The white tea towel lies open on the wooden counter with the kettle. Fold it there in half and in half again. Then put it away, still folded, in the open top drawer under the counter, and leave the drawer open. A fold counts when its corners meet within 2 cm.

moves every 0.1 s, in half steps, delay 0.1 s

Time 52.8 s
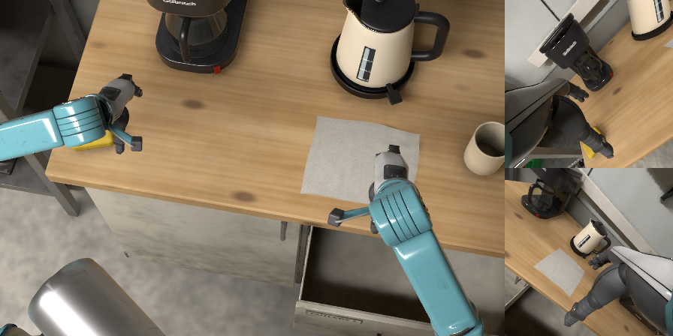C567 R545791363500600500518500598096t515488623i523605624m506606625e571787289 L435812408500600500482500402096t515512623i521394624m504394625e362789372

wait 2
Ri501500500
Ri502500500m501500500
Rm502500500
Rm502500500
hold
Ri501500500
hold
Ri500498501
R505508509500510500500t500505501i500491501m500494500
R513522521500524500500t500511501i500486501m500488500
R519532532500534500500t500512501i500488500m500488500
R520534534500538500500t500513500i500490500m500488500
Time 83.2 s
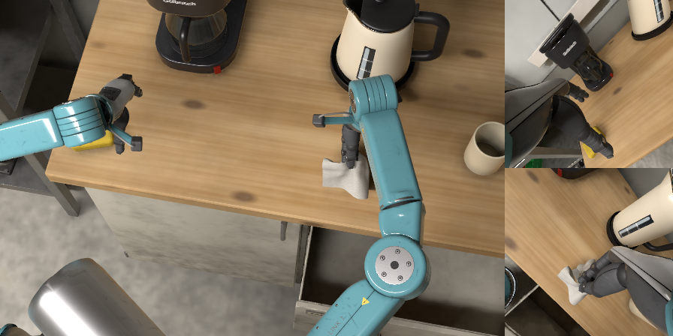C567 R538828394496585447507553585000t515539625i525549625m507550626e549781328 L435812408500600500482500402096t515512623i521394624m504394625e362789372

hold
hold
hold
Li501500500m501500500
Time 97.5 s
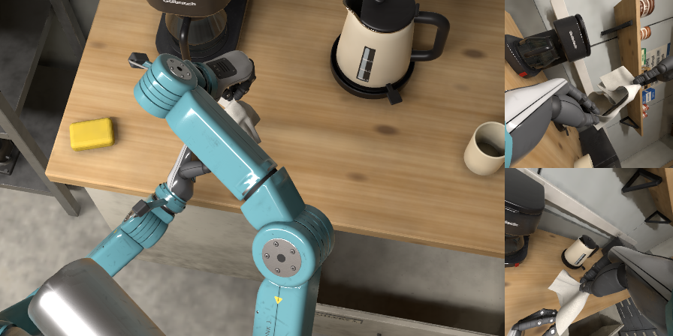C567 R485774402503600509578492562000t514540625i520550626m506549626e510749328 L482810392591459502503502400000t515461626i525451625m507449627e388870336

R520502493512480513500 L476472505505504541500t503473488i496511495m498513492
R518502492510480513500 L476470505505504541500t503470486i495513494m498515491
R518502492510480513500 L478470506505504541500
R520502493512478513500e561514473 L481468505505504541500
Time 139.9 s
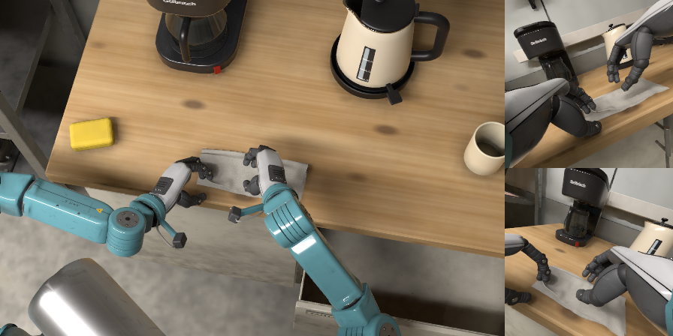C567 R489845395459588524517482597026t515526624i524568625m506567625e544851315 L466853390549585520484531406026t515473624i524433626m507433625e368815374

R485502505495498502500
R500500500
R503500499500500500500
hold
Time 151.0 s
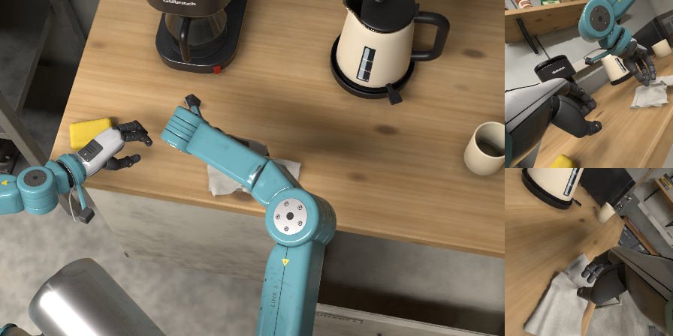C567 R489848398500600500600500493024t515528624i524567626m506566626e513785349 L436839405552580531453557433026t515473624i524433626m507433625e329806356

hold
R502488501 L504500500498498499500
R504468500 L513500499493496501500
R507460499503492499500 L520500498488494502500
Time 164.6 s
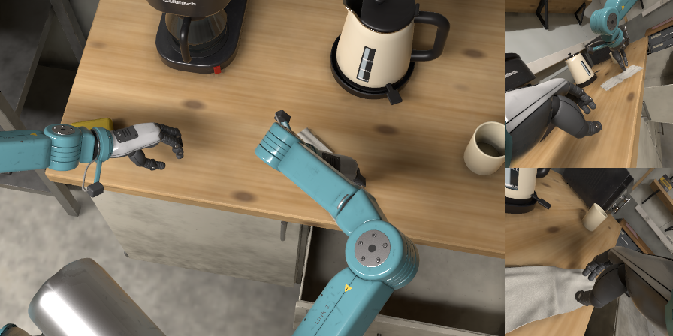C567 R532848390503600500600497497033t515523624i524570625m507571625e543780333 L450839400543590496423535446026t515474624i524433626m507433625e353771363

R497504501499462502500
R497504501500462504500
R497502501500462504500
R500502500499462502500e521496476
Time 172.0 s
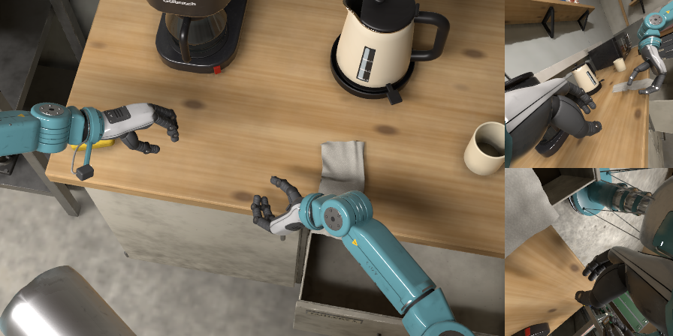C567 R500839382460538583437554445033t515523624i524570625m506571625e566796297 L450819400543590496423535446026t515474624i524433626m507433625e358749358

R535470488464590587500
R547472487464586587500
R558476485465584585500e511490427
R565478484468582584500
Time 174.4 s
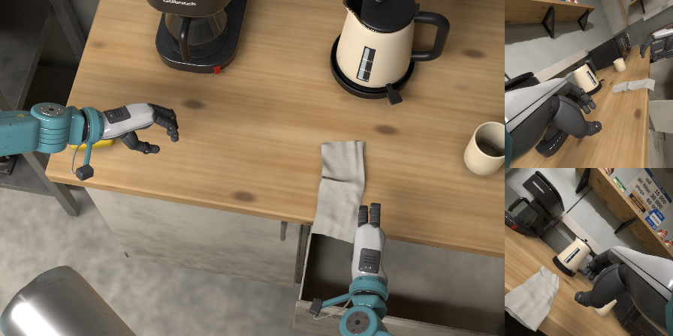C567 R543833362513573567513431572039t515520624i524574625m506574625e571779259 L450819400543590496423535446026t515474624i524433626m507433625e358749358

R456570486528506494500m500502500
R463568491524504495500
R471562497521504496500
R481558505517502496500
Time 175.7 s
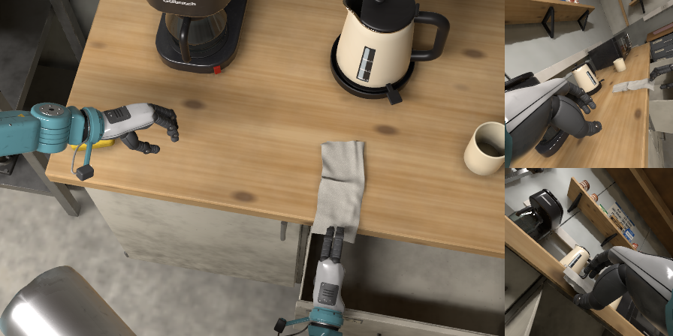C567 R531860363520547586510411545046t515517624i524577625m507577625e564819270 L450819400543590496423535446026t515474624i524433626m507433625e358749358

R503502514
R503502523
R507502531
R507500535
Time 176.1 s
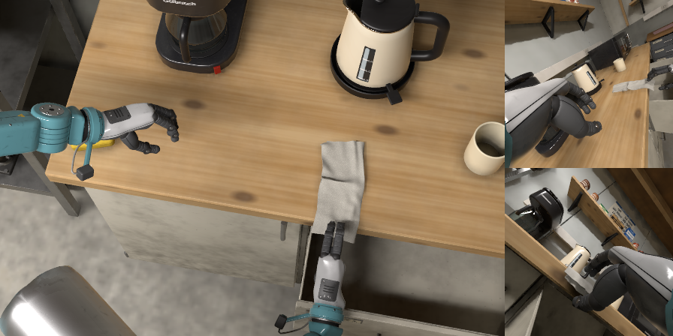C567 R532861365520547586510412546055t515512624i524582625m507582625e563820271 L450819400543590496423535446026t515474624i524433626m507433625e358749358

R507498535
R505498526t500506500i500495500m500495500e499500517
R502496510
R501496498t500506500i500495500m500495500
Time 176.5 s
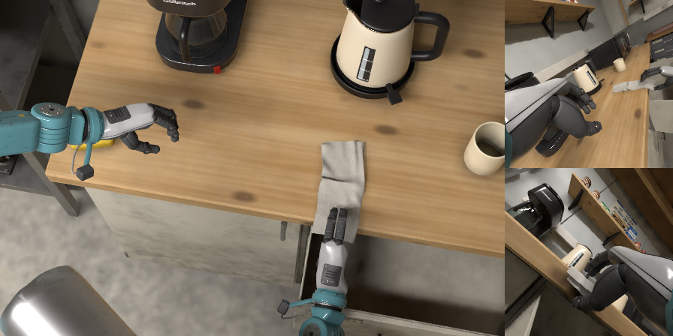C567 R533861372520547586510412546053t515513624i524581625m507581625e562821274 L450819400543590496423535446026t515474624i524433626m507433625e358749358

R500496496t500504500i500495500m500495500
R500496496t500504500i500495500m500495500
R500496496t500504500i500496500m500495500
R500496496t500504500i500496500m500495500
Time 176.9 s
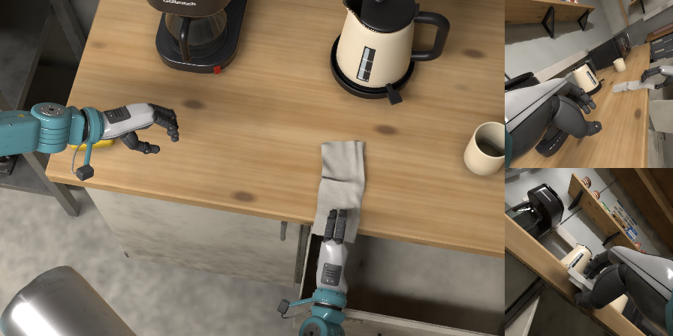C567 R533860372520547586510412546040t515519624i524574625m507574625e563820274 L450819400543590496423535446026t515474624i524433626m507433625e358749358

R500496496t500504500i500496500m500495500
R500496496t500504500i500496500m500495500
R499496497t500505500i500496500m500495500
R499496497t500505500i500496500m500495500
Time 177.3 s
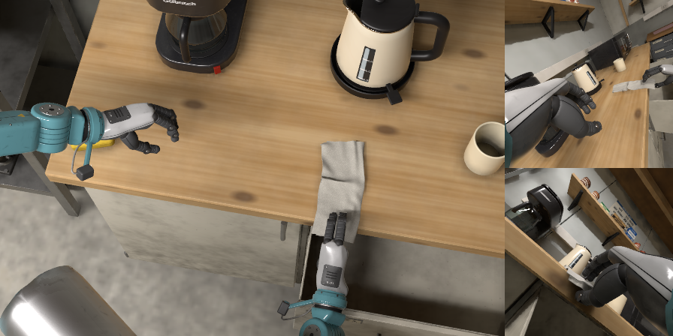C567 R533859371520547586510412546030t515524625i524569625m507568625e563819274 L450819400543590496423535446026t515474624i524433626m507433625e358749358

R499496497t500505500i500496500m500495500
R500496496t500505500i500496500m500495500
R500496496t500505500i500496500m500495500
R500496496t500505500i500496500m500495500
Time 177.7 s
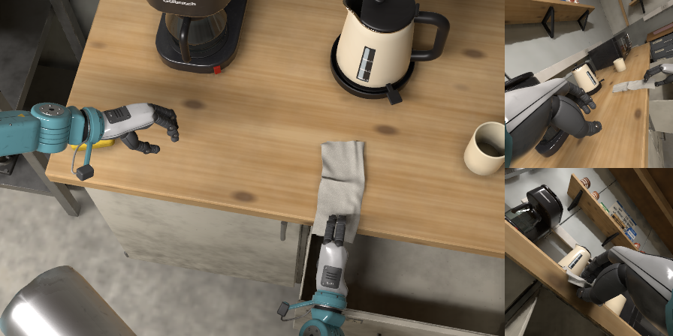C567 R533858370520547586510412546018t515530625i524564625m507561625e564819273 L450819400543590496423535446026t515474624i524433626m507433625e358749358

R499496497t500505500i500495500m500495500
R499496497t500505500i500495500m500495500
Rt500505500i500495500m500495500
R502486501493500501500t500505500i500495500m500494500
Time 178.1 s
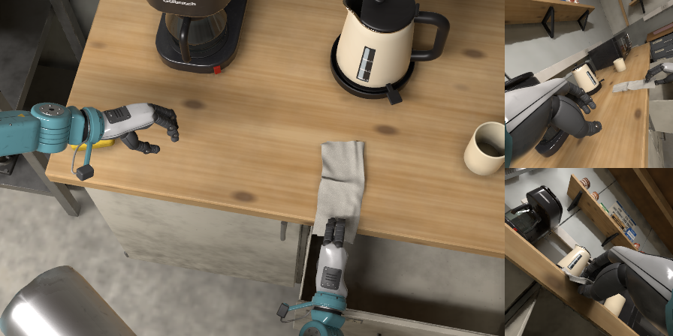C567 R533857369520547586510412546006t515536625i524558625m507555626e564818273 L450819400543590496423535446026t515474624i524433626m507433625e358749358

R502464505481500505500t500505500i500495500m500494500
R501444507471500507500t500506500i500495500m500494500
R500440506466500508500t500508499i500494499
R498452504474500506500t500505499i500494499m499496498
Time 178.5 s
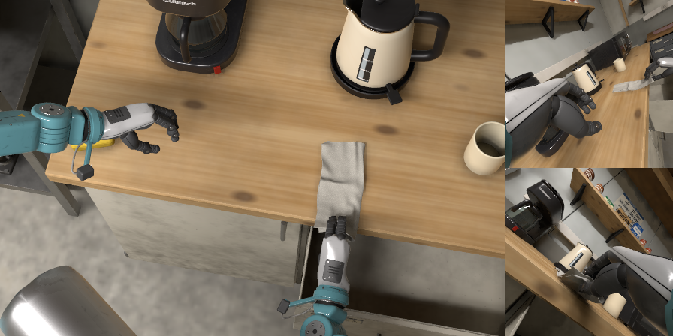C567 R533851370519557580513418556000t515538626i524553626m507551627e567811272 L450819400543590496423535446026t515474624i524433626m507433625e358749358

R499476502t500509497i499497499m499494497
Rt501515495i498495498m499491495
Rt502522492i497492497m498488494
Rt502524491m498488493
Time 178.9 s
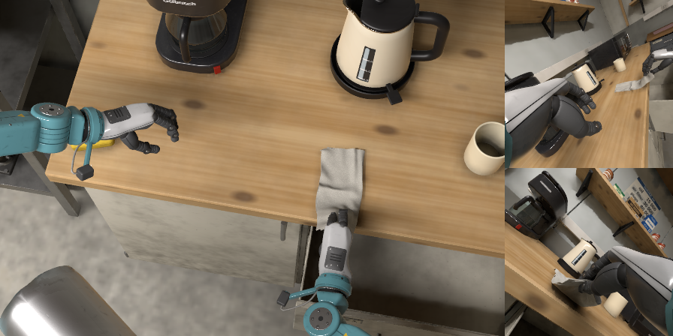C567 R533846370517567572515426565000t515538626i524549625m507550627e569805271 L450819400543590496423535446026t515474624i524433626m507433625e358749358

Ri497493497
hold
R500498500498500499500
R500480500486500503500
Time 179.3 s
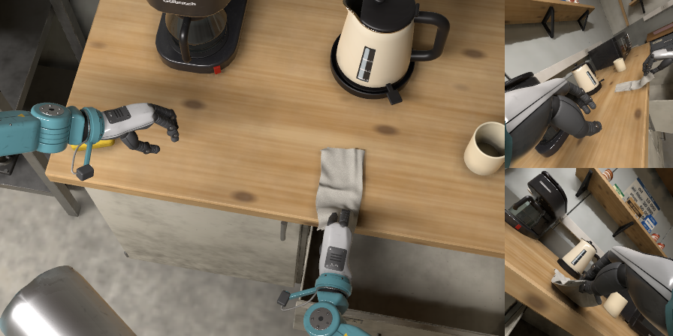C567 R533846370517567572515426565000t514539626i523549625m505549626e569805271 L450819400543590496423535446026t515474624i524433626m507433625e358749358

R500458500474500506500
R501448498466498508500
R501446498464498509500
R501446498464498509500
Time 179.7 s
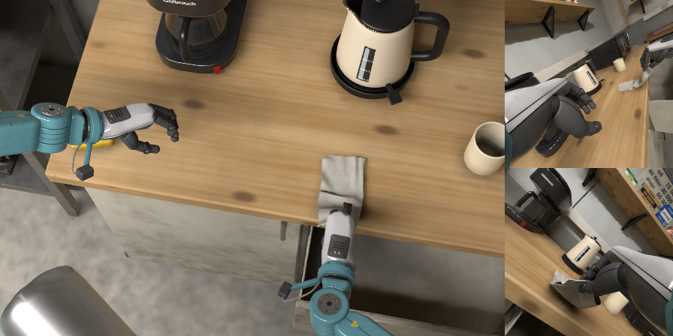C567 R533838369514580559517440578000t514539626i523549625m505549626e571798270 L450819400543590496423535446026t515474624i524433626m507433625e358749358

R499448497464498509500
R498446495464498509500
R498440495462498508500
R498436495462498508500
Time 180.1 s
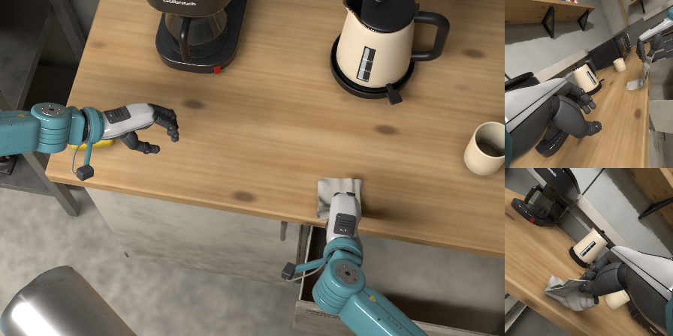C567 R533827368508593536519463591000t514539626i523549625m505549626e572791271 L450819400543590496423535446026t515474624i524433626m507433625e358749358

R499436493462496508500
R497434492462496508500
R497436492465496507500e495492560
R496458494476498505500
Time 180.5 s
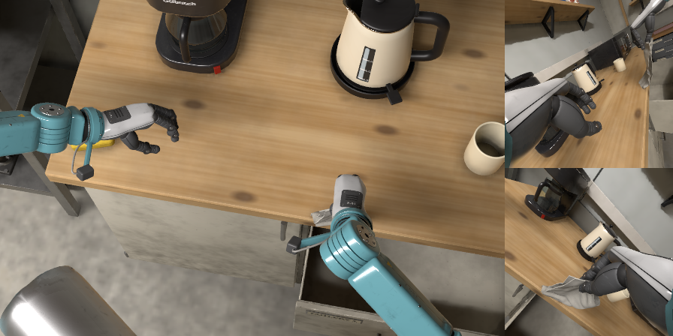C567 R532813365502599511518489598000t514539626i523549625m505549626e571790280 L450819400543590496423535446026t515474624i524433626m507433625e358749358

hold
R501498498
hold
hold
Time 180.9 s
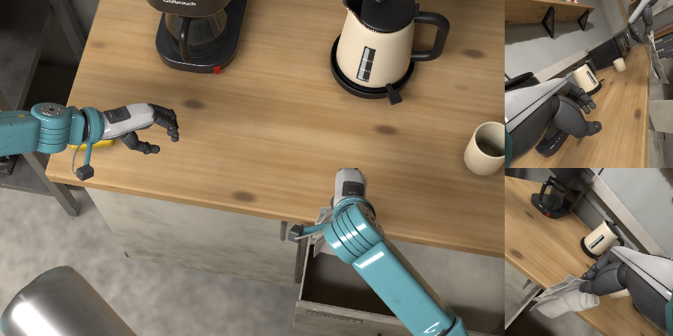C567 R532809364501600503518496598000t514539626i523549625m505549626e571789286 L450819400543590496423535446026t515474624i524433626m507433625e358749358

hold
hold
hold
hold
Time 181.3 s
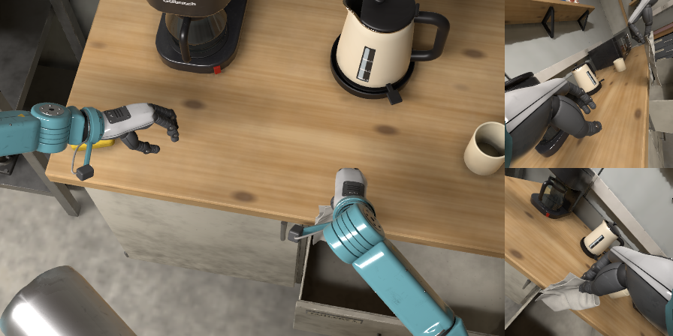C567 R532809364501600504518496598000t514539626i523549625m505549626e571789286 L450819400543590496423535446026t515474624i524433626m507433625e358749358

hold
hold
hold
hold
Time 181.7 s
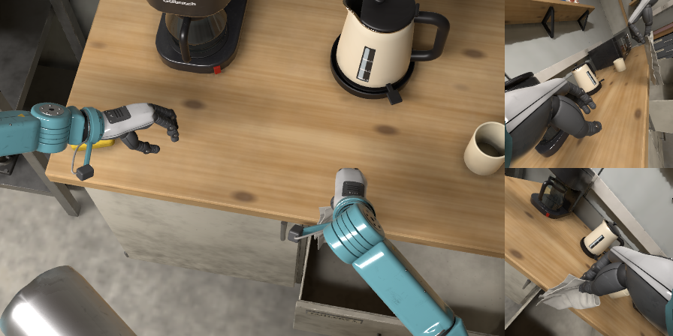C567 R532809364501600504518496598000t514539626i523549625m505549626e571789286 L450819400543590496423535446026t515474624i524433626m507433625e358749358

hold
hold
hold
hold
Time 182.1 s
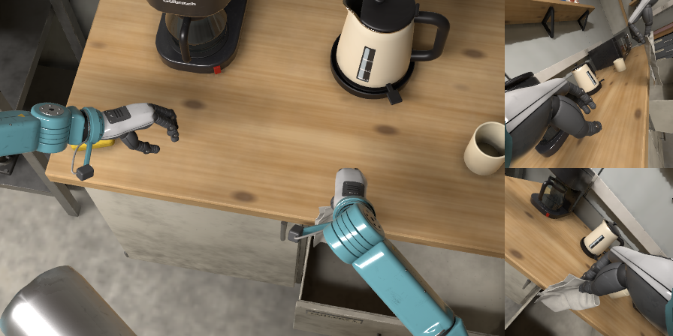C567 R532809364501600504518496598000t514539626i523549625m505549626e571789286 L450819400543590496423535446026t515474624i524433626m507433625e358749358

hold
hold
hold
hold
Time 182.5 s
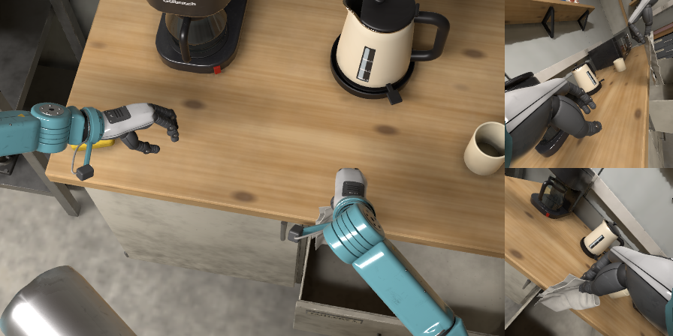C567 R532809364501600504518496598000t514539626i523549625m505549626e571789286 L450819400543590496423535446026t515474624i524433626m507433625e358749358

hold
hold
hold
hold
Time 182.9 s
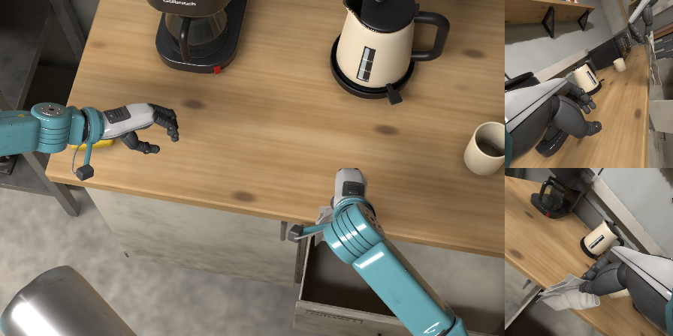C567 R532809364501600504518496598000t514539626i523549625m505549626e571789286 L450819400543590496423535446026t515474624i524433626m507433625e358749358

hold
hold
hold
hold
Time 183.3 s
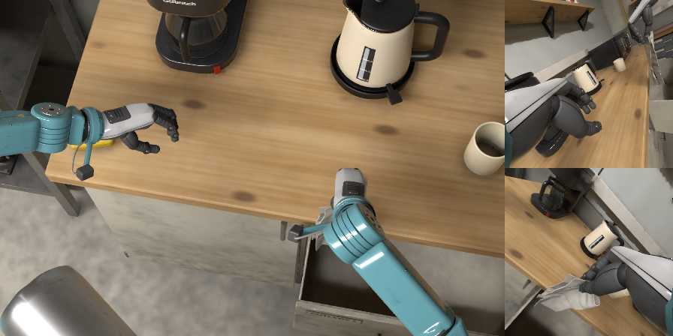C567 R532809364501600504518496598000t514539626i523549625m505549626e571789286 L450819400543590496423535446026t515474624i524433626m507433625e358749358

hold
hold
hold
hold
hold
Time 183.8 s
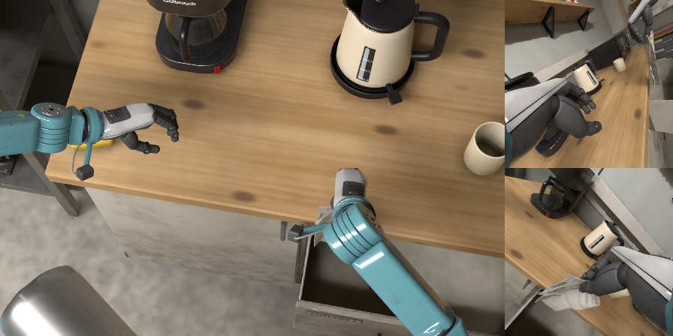C567 R532809364501600504518496598000t514539626i523549625m505549626e571789286 L450819400543590496423535446026t515474624i524433626m507433625e358749358

hold
hold
hold
hold
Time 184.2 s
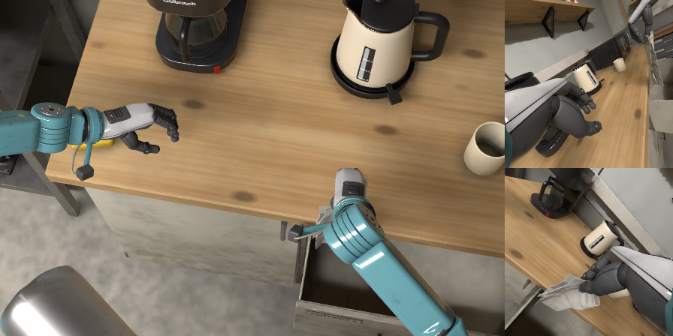C567 R532809364501600504518496598000t514539626i523549625m505549626e571789286 L450819400543590496423535446026t515474624i524433626m507433625e358749358

R502528512491498501500
R504554528481498503500
R509558547476500505500
R512548559472502504500
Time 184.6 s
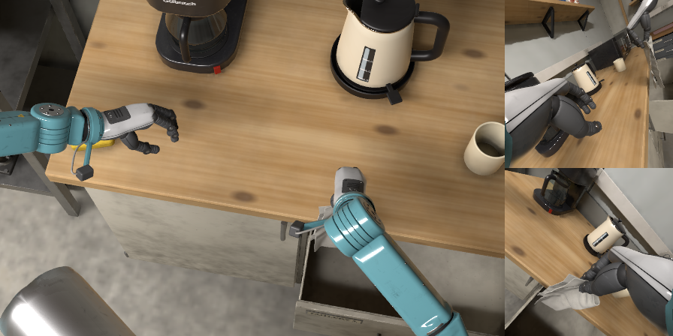C567 R532815367500600497517503598000t514539626i523549625m505549626e570791289 L450819400543590496423535446026t515474624i524433626m507433625e358749358

R513538568470500505500
R512532572472500506500
R513530574477500503500
R513530573482500501500
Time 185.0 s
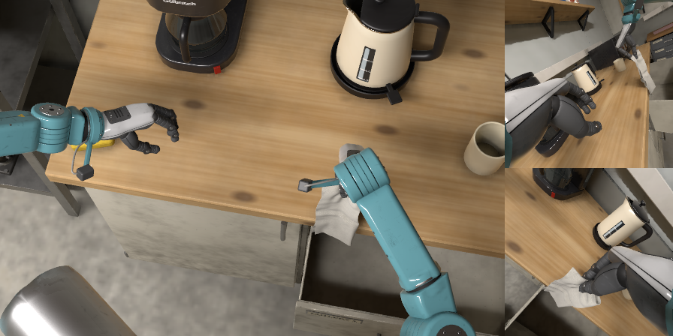C567 R535823379495597476517524596000t514539626i523549625m505549626e563795306 L450819400543590496423535446026t515474624i524433626m507433625e358749358

R512532570487500501500
R512532570491500501500
R513532568494500500500
R513530568
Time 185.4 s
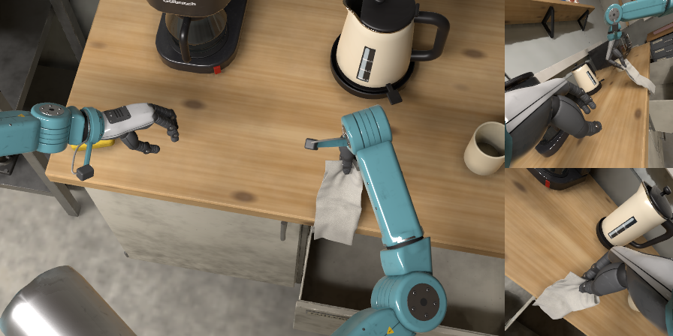C567 R537830394494593465516536592000t514539626i523549625m505549626e553795320 L450819400543590496423535446026t515474624i524433626m507433625e358749358

R512530559505500498500
R512526555512500496500
R512526550514500497500
R510524550514500497500
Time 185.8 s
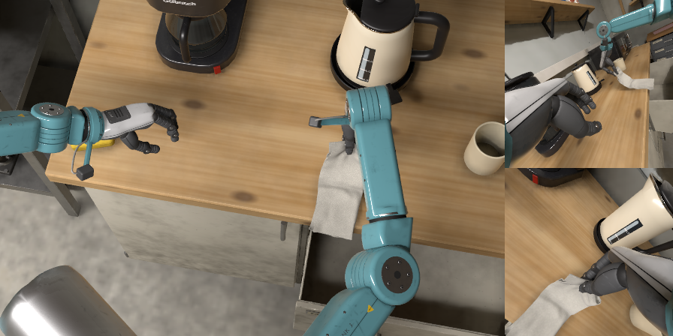C567 R539836406494594466516534593000t514539626i523549625m505549626e544795329 L450819400543590496423535446026t515474624i524433626m507433625e358749358

R509520547517500496500
R507516542519500495500
R507514535519500497500
R506512533519500497500
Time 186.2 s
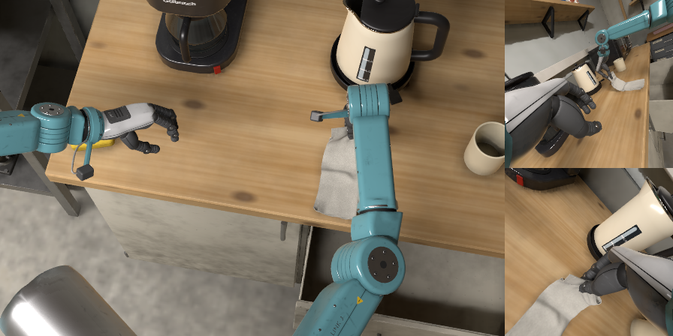C567 R541841416496597476517524596000t514539626i523549625m505549626e539796333 L450819400543590496423535446026t515474624i524433626m507433625e358749358

R504506521
hold
R501500503
hold
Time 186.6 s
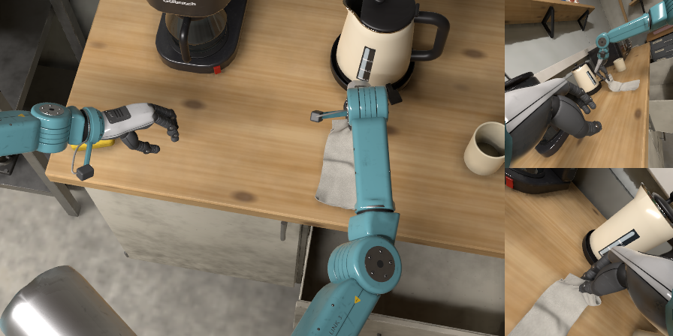C567 R542842421498599484517516597000t514539626i523549625m505549626e538797333 L450819400543590496423535446026t515474624i524433626m507433625e358749358

R500500500
hold
R500500496507500499500e523504481
R497498486521500496500
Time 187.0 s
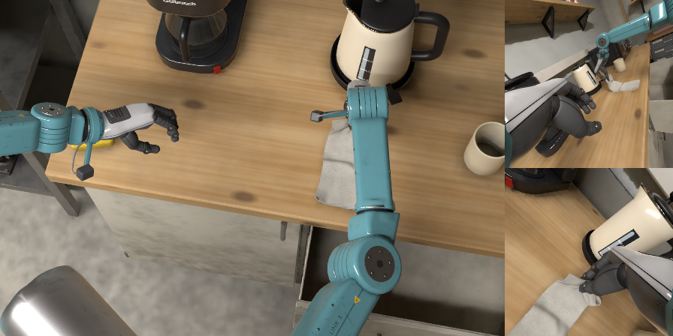C567 R542842421498599484517516597000t514539626i523549625m505549626e538797333 L450819400543590496423535446026t515474624i524433626m507433625e358749358

R495498474533500494500
R494498472535500495500
R493498471535500495500
R490498472536500496500
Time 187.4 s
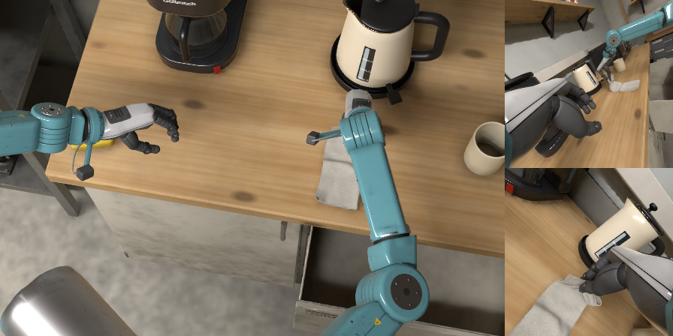C567 R542842418502600504518496598000t514539626i523549625m505548626e550803321 L450819400543590496423535446026t515474624i524433626m507433625e358749358

R492500466537500494500
R494502463535498493500
R493506460535498495500
R491508459536500496500
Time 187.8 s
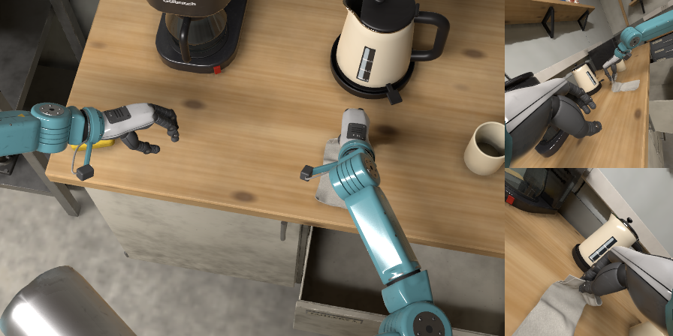C567 R540842412506595530517469594000t514539626i523549625m505548626e559808306 L450819400543590496423535446026t515474624i524433626m507433625e358749358

R490510457537500494500
R491514453535500493500
R491518449535500493500
R491522444535500493500e499536428
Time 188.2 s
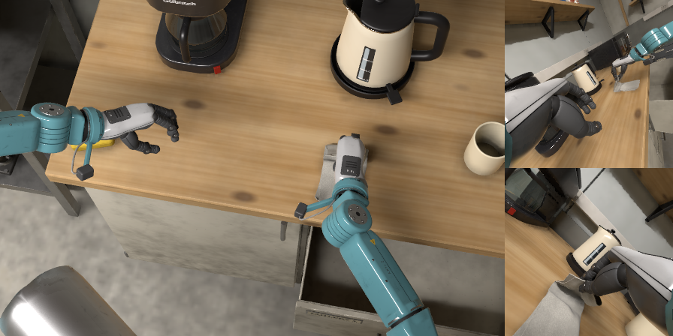C567 R538843404510584554515446583000t514539626i523549625m505548626e562815292 L450819400543590496423535446026t515474624i524433626m507433625e358749358

R491524444533498494500e495532433
R492526451523498497500
R493526458516500498500
R494526463514502497500
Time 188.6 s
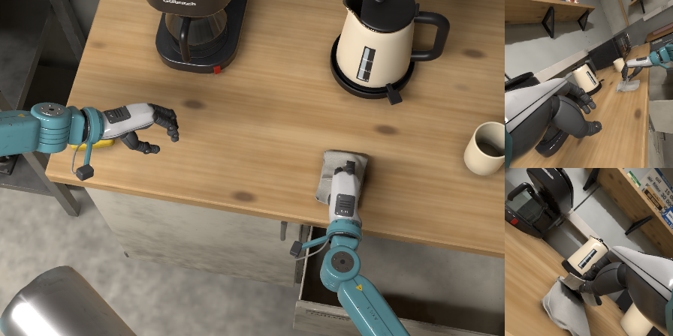C567 R536847393512570571511428569000t514539626i523549625m505548626e562821278 L450819400543590496423535446026t515474624i524433626m507433625e358749358

R495522470510502498500
hold
R501504498
hold
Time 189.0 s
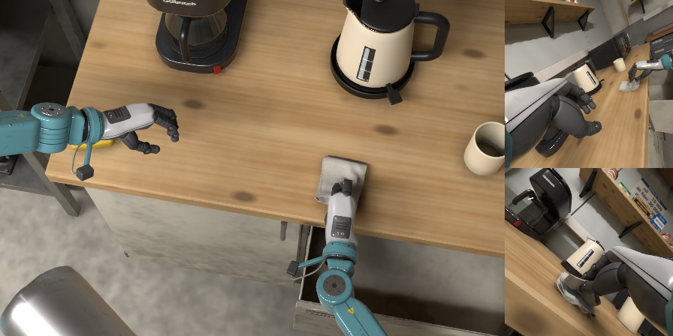C567 R535851387513564575511424563000t514539626i523549625m505548626e560825272 L450819400543590496423535446026t515474624i524433626m507433625e358749358

hold
R499502502
R497502503
R497502503
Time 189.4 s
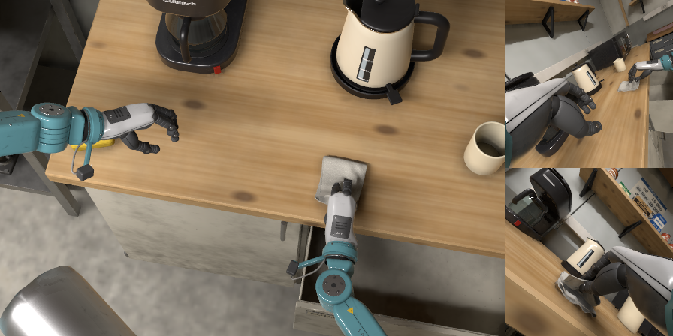C567 R535851388514565575511424564000t514539626i523549625m505548626e560825272 L450819400543590496423535446026t515474624i524433626m507433625e358749358

R497502503t503522492
R498500504t502514495i500501500m501497497
R500498504t501499498i501509500m502509499
R500496504t501488499i501517501m502519501
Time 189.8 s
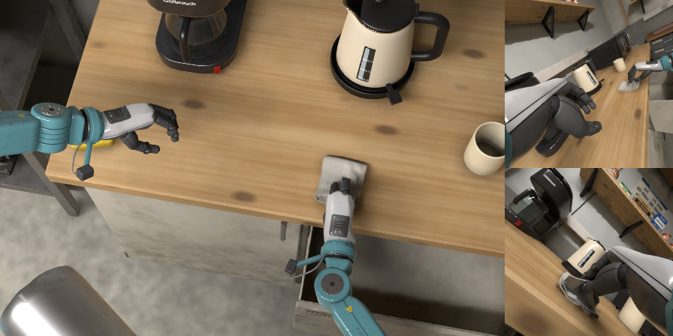C567 R535851388514565575511424564000t515540625i523551626m505550626e559826273 L450819400543590496423535446026t515474624i524433626m507433625e358749358

R500496504t500485499i500516499m501517499
R499496502
R501496503t500495500i500504499m500503499
R501496503
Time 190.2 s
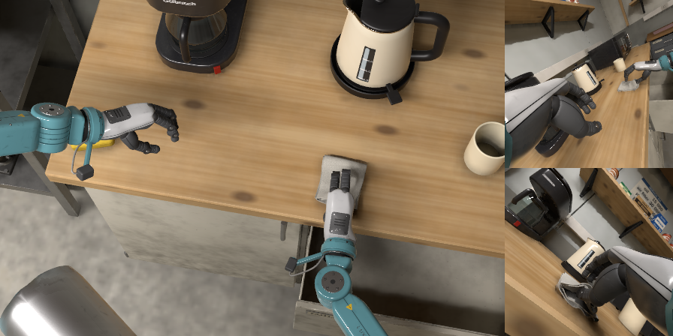C567 R535851389514565575511424564026t515527624i524568625m507567625e559826274 L450819400543590496423535446026t515474624i524433626m507433625e358749358

R500496500
R498496490
R496496479
R494498472
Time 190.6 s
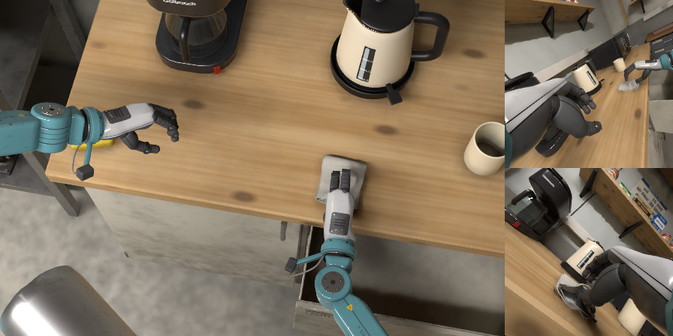C567 R535850388514565575511424564027t515526624i524568625m507568625e560825273 L450819400543590496423535446026t515474624i524433626m507433625e358749358

R494496472
R495492470496500500500
R494486467491500501500
R495480465488500504500e525452491
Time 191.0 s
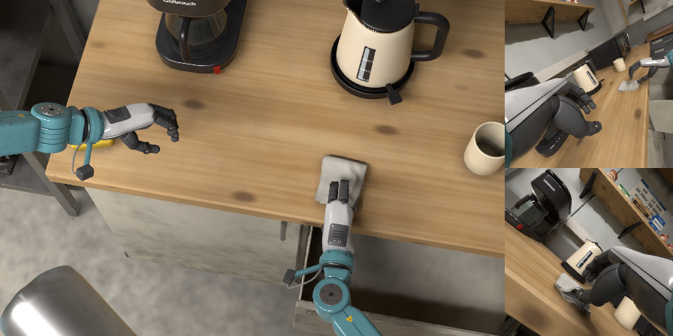C567 R533848382514566574511425565027t515526624i524568625m507567625e561822269 L450819400543590496423535446026t515474624i524433626m507433625e358749358

R494478467486500503500
R496486479
R499496493496500500500
hold
